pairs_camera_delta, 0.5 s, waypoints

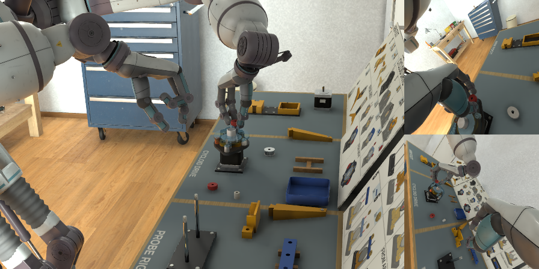R -62 -32 1258, 33 92 22, 85 -39 36, 10, tips 21 36 153, 24 79 155, 9 55 93. L 92 -43 1648, 3 93 37, 59 28 -76, 19, tips 21 -37 154, 34 -77 154, 9 -76 154. Base. Camera 691, -4 -93 -37

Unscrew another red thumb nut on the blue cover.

R: position x=+0 y=+0 z=+0 thumb thumb_x=+0 thumb_y=+0 thumb_z=+0 index index_x=+0 index_y=+0 index_z=+0 middle middle_x=+0 middle_y=+0 middle_z=+0 | L: position x=+0 y=+1 z=+1 rotation rx=-0.8 ry=-32.0 rz=-13.2 grip=-18 thumb thumb_x=+3 thumb_y=-16 thumb_z=-5 index index_x=-1 index_y=+7 index_z=-2 middle middle_x=-1 middle_y=+6 middle_z=-3 | base forward=+0 left=+0 turn_left=+0.0
